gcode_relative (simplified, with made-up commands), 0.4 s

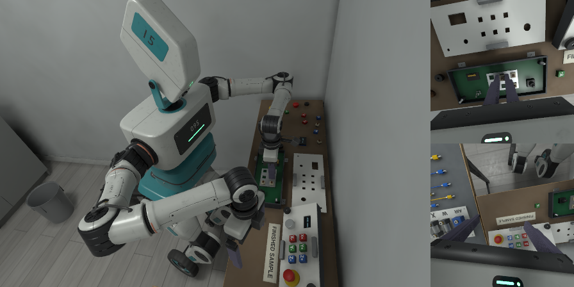R 466 -230 170, 0 0 -100, 0 100 0, 128. L 385 120 48, 0 0 -100, 31 -95 0, 15. Base. Camera 664 -516 868, -48 57 -67, 84 53 -16

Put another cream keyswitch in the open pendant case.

T2 G91 G1 X-0.3 Y-0.3 Z-7.1 A0.0 B0.0 C0.0 S7.6
